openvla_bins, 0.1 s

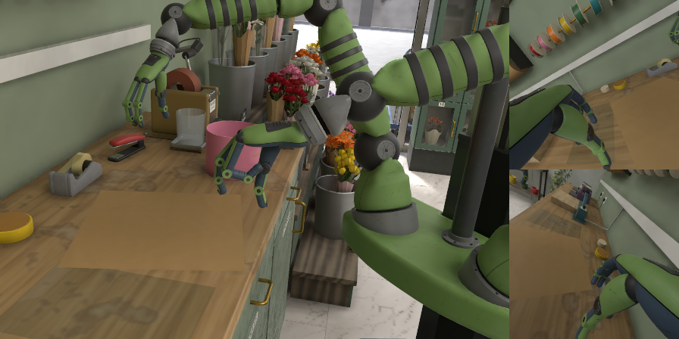R -250 -130 1246, -5 93 37, -54 29 -79, 82, tips 15 -7 145, 23 89 144, 6 91 144. L -24 39 849, -38 84 38, 92 31 24, 39, tips 15 2 145, 15 -71 144, 7 -34 81. Camera 1426, 6 -93 -37

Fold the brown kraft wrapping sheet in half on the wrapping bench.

121 133 119 129 119 124 176 128 128 128 128 128 128 128 128 128 128 134 130 125 132 141 62 128 124 129 128 130 128 128 128 128
